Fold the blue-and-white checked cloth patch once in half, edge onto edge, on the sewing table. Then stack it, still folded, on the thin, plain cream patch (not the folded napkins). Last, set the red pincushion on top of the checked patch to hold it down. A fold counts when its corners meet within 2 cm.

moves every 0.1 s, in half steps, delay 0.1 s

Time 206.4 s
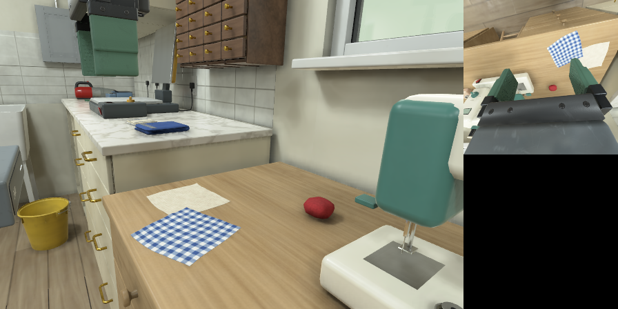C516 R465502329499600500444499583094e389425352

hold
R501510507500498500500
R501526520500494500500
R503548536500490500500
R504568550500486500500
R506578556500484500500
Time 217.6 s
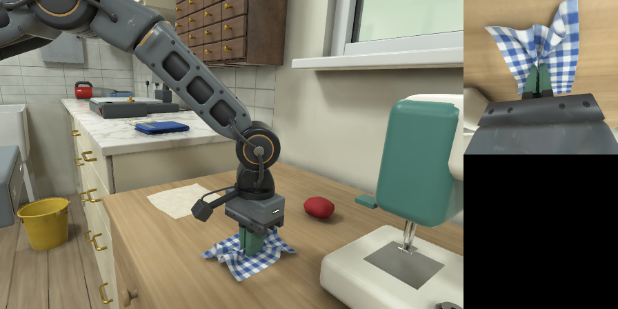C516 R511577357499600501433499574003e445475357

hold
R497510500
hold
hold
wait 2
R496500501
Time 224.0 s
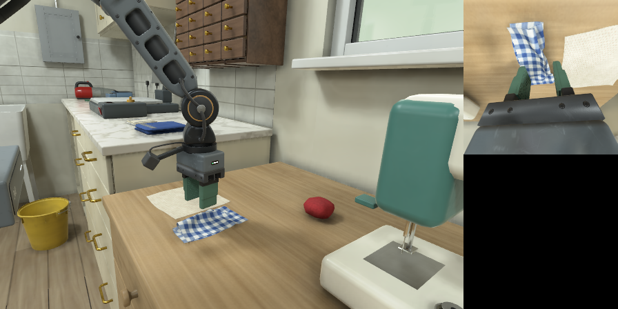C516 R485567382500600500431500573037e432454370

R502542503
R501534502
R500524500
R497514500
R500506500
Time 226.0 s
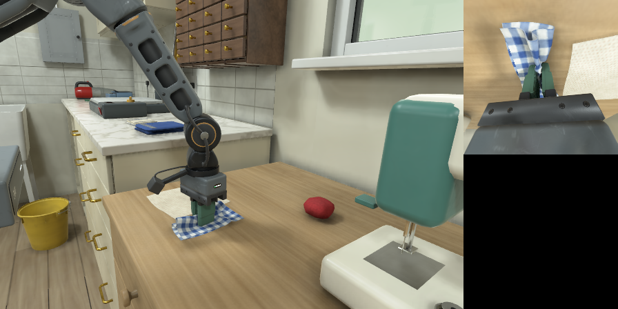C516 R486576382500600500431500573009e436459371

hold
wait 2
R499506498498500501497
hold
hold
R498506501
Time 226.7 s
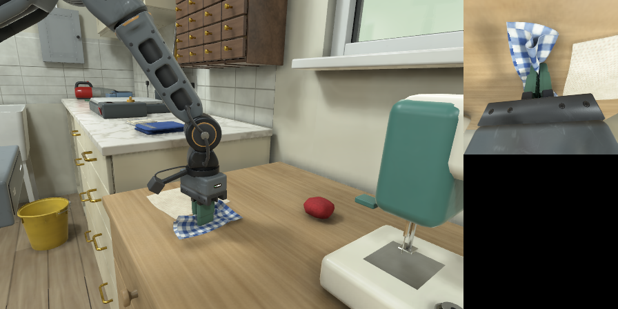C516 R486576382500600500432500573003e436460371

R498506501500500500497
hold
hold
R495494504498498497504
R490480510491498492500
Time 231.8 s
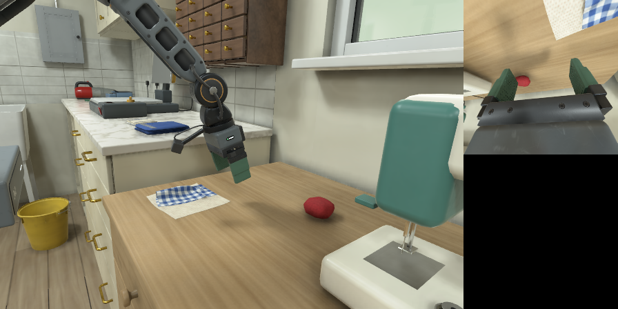C516 R508555398532594510461503592094e430453375

R613508479510520477500
R611506479510518477500
R596506480509516480500
R580504482508514481500
R561502487506510485500
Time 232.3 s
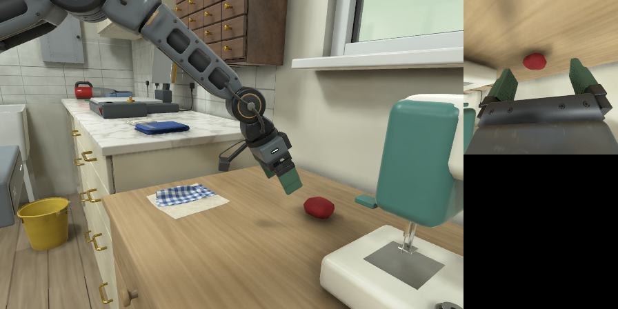C516 R535557393550586511477501597094e441468372

R543502494504506489500
R523502497
hold
hold
hold
R508506501
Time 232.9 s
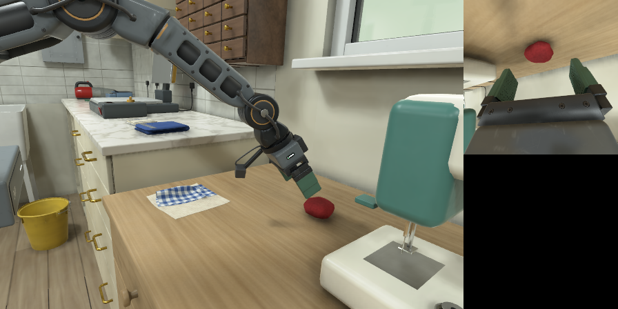C516 R541557392555583511480500598094e443473372

R518514501502502499500
R530526502
R538532503500502497500
R538536503
R534536504
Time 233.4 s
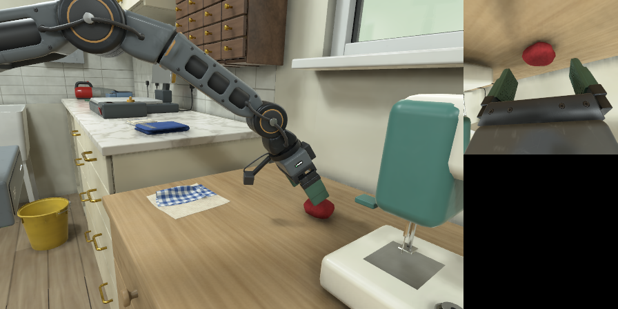C516 R548563392556582511481500598094e447487372

R525536503
R517532502
R510524500
R507518499
R504510502
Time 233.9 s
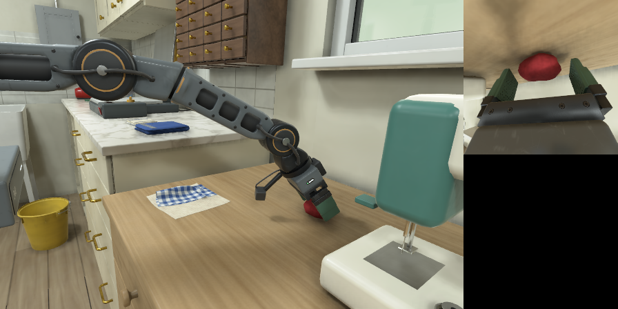C516 R554572393556582511481500598094e448501372

R501504502
hold
hold
R500500500502500499460
hold
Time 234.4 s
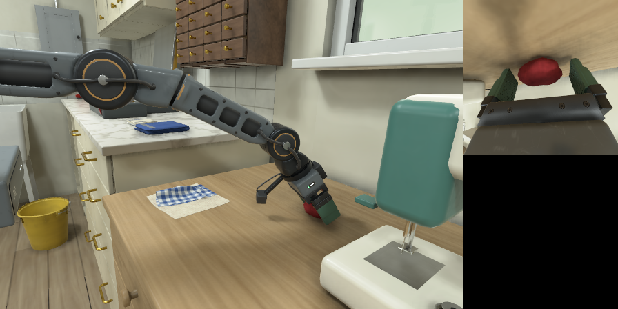C516 R554573393556582511481500598094e448502372

hold
hold
hold
hold
hold
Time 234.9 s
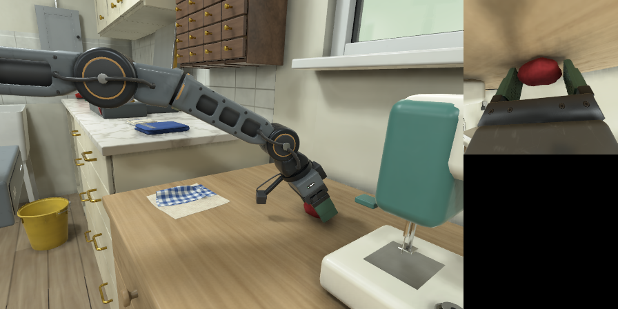C516 R554573393557582511481499598071e448502372

hold
hold
hold
hold
hold
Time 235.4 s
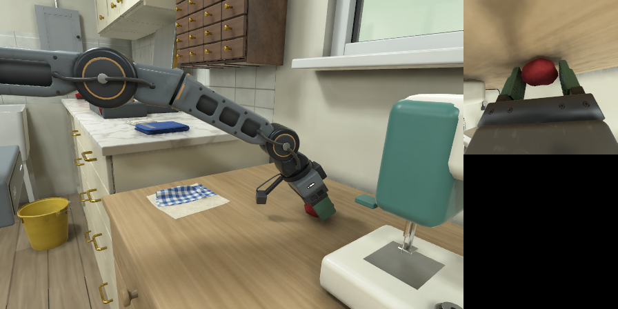C516 R554573393557582511481499598059e448502372

hold
R494488502498500501494
R485472504497498500500
R469454509
R452448513500496500500
R434458519500494503500
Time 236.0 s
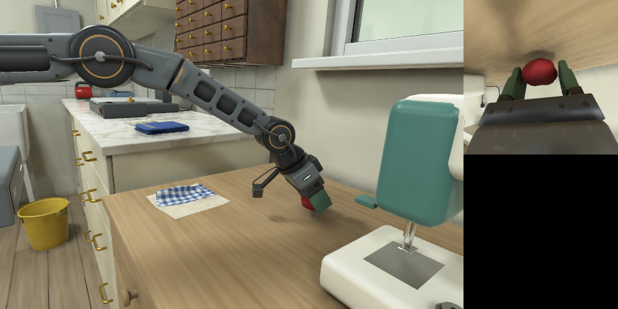C516 R549566394557581511480501598058e446484373

R421478522500494503500
R415492524500494500500
R410496525500492500500
R410498525500492503500
R415498524500492503500
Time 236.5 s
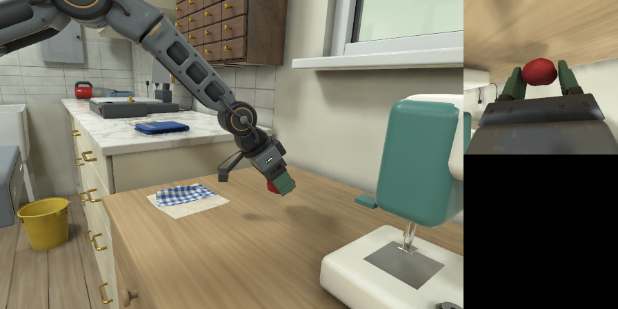C516 R527561400556582515474501596058e437463376

R438498518500494500500
R465500510500496500500
R479502509
R479500509500498500500
R478498507500496500500
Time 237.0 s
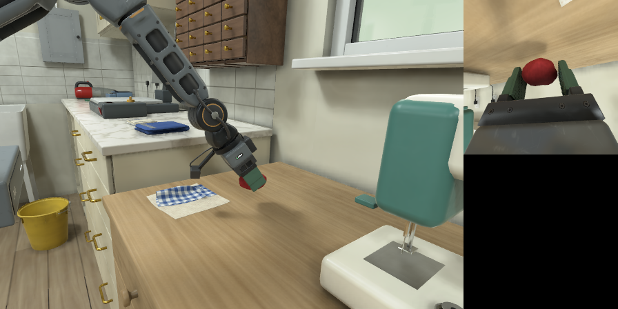C516 R514560403555582517469500595058e432457377

R479498506
R479500506
R479500506500498500500
R463498511497496500500
R435496518497494500500
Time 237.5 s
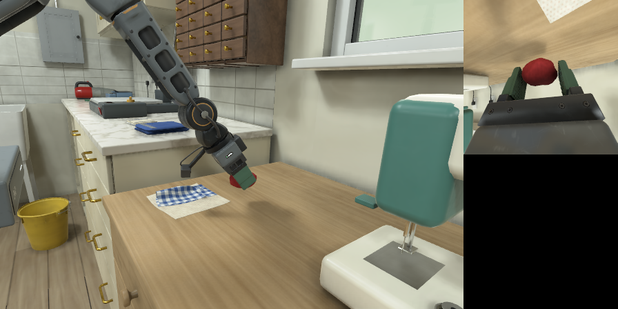C516 R508560405554582519467500594058e430453378

R416496523499490498500
R410496525500488500500
R411500527501488502500
R416502526501488502500
R426514523500488500500
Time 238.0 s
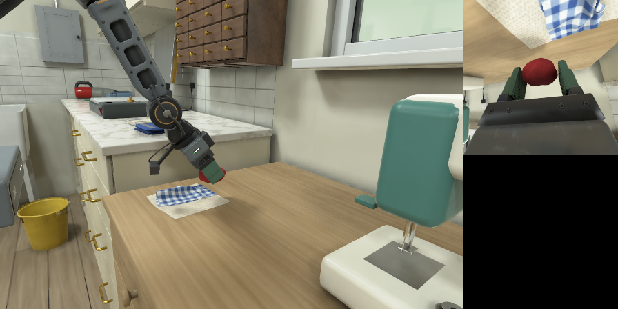C516 R485559411552582524458500591058e420445381

R444532516500490500500
R462546510
R475546507500496500500
R484536505500496500500
R493524501
